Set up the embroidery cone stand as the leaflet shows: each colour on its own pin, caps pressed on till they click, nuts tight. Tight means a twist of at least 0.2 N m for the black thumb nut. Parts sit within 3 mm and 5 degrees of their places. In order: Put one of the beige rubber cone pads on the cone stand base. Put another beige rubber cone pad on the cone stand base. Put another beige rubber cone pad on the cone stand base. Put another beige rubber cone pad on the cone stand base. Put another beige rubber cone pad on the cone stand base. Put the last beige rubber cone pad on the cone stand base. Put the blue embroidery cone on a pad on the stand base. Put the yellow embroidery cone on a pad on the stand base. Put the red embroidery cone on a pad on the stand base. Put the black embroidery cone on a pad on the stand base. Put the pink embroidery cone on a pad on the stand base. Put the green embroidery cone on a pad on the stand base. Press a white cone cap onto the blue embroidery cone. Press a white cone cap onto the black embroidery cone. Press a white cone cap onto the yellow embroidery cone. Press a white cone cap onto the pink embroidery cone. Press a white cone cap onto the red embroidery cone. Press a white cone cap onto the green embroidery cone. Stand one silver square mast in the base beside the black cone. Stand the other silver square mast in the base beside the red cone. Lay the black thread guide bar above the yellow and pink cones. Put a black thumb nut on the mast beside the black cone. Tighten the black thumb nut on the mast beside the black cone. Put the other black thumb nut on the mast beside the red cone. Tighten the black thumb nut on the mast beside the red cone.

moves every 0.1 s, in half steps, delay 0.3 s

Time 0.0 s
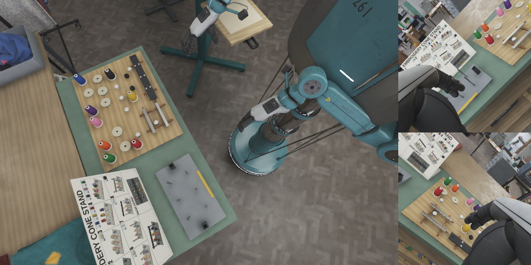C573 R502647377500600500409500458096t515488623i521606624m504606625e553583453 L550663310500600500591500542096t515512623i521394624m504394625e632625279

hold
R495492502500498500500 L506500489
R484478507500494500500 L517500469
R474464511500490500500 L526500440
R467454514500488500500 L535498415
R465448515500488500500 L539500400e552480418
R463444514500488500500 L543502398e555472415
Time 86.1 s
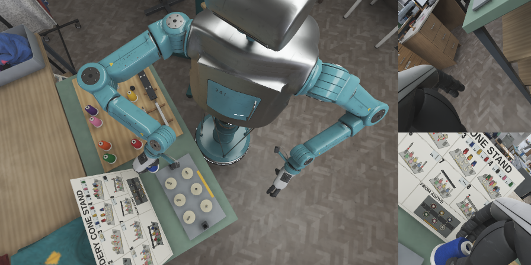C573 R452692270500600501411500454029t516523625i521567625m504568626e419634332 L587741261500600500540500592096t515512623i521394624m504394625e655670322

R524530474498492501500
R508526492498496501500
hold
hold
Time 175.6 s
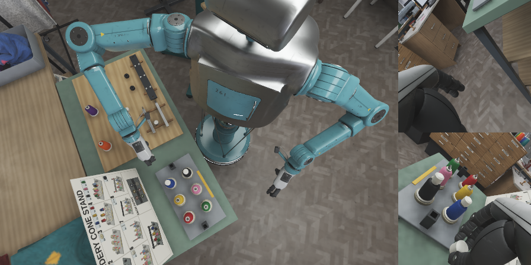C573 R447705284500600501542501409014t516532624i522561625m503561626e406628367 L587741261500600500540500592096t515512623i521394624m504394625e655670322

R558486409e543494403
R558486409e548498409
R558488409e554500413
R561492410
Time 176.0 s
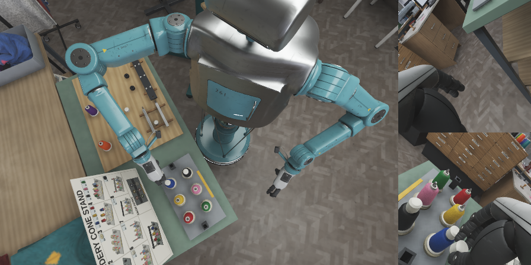C573 R460702264500600501542501409014t516532624i522561625m504561626e412627345 L587741261500600500540500592096t515512623i521394624m504394625e655670322

R557498416
R539514444
R518528472
R504522489
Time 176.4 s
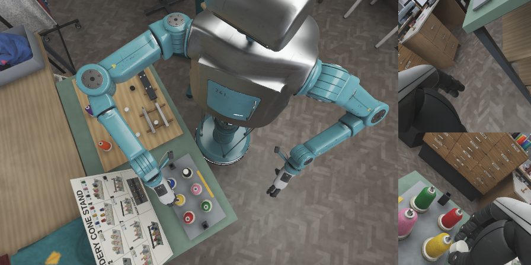C573 R473700245500600501542501409014t516532624i522561624m504561626e423627326 L587741261500600500540500592096t515512623i521394624m504394625e655670322

R501510497t500514496i499494498m500493497
hold
hold
R497510503
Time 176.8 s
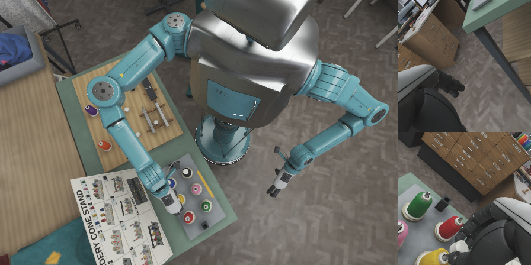C573 R477704239500600500542500409014t516532624i522561624m504561626e430631318 L587741261500600500540500592096t515512623i521394624m504394625e655670322

R497520503
R497524503
R499524503
R499524503
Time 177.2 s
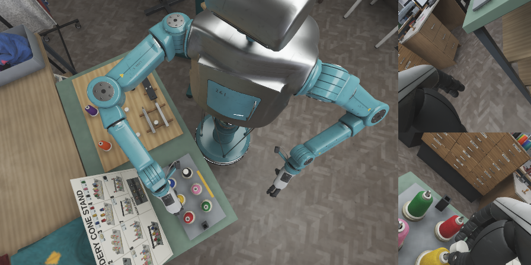C573 R476705240500600500542500409014t516532624i521561625m503561626e430631318 L587741261500600500540500592096t515512623i521394624m504394625e655670322

R500524500e507508495
R500526500
R498522501
R496522502t500516495i499492498m501493497
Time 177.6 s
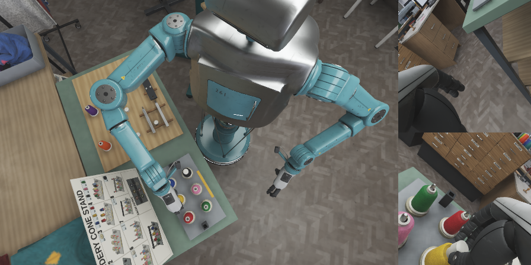C573 R476710240500600500542500409014t516532624i521561625m503561626e430634318 L587741261500600500540500592096t515512623i521394624m504394625e655670322

Rt500518494i499491497m501492497
R496512502t500520493i499490497
R496504502
R496502500
